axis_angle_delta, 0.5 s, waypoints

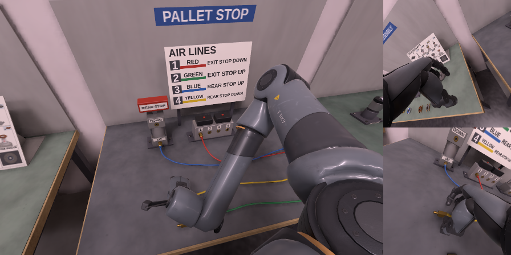R 404 -113 27, 10 16 -98, 85 -52 0, 15, tips 17 24 108, 26 68 109, 6 44 75, -13 40 67. L 439 373 288, 0 0 -100, -100 -1 0, 38, tips 17 -9 123, 27 -84 125, 6 -44 75, -13 -40 67. Base. Head -28 42. Camera 124 -39 618, 66 -35 -67, -47 -88 0

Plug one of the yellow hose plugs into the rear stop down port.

right position: -0.1 -0.1 -3.1; rotation: -0.11 -0.03 0.99 2.2; gripper: 1.5; thumb: 0.0 0.0 0.0; index: 0.0 -0.1 0.0; middle: 0.0 0.0 0.0; ring: 0.0 0.0 0.0
left position: 0.0 0.0 0.0; gripper: 3.8; thumb: 0.0 0.0 0.0; index: 0.0 0.0 0.0; middle: 0.0 0.0 0.0; ring: 0.0 0.0 0.0
base: 0.0 0.0 0.0
head: 0.1 0.0
